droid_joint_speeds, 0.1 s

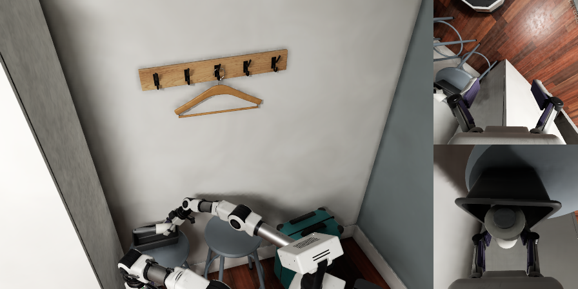R joints 103 4 34 39 -42 -73, 867 -211 768, 55 40 -74, -67 73 -11, 50. L joints 157 0 79 0 -78 0, 564 248 1033, 0 0 -100, 0 100 0, 96. Torso joints 445. Camera -24 634 2149, 44 -69 -58, -86 -51 -5

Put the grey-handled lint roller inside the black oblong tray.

[-0.26, 0.00, -0.29, -0.03, -0.07, 0.04, 0.58, 0.00, 0.00, -0.01, 0.00, 0.00, 0.00, 0.00, 0.000]
